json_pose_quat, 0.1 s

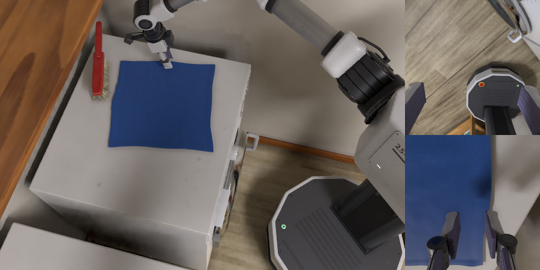R 361 -737 44, -18 11 -98, -54 -84 1, 28. L 680 246 209, 0 0 -100, 0 -100 0, 96. Camera 667 10 1139, -22 -37 -90, -86 51 0
{"right": {"position": [0.361, -0.737, 0.044], "rotation": [0.028, -0.953, 0.282, 0.103], "gripper": 0.028}, "left": {"position": [0.680, 0.246, 0.209], "rotation": [0.001, -1.000, 0.000, 0.000], "gripper": 0.096}}

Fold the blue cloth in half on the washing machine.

{"right": {"position": [0.361, -0.739, 0.023], "rotation": [0.027, -0.954, 0.282, 0.100]}, "left": {"rotation": [0.000, -1.000, 0.000, 0.000]}}
